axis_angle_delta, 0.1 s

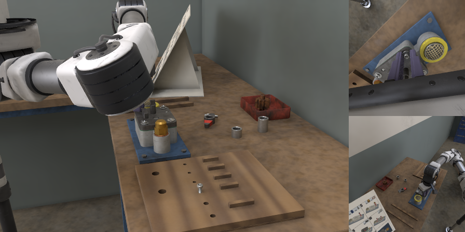R 510 50 79, 0 0 -100, 45 90 0, 15. Base. Camera 400 -822 383, 21 91 -36, 97 -24 -3

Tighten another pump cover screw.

position: 0.0 0.0 0.0; rotation: 0.00 0.00 1.00 27.3
base: 0.0 0.0 0.0
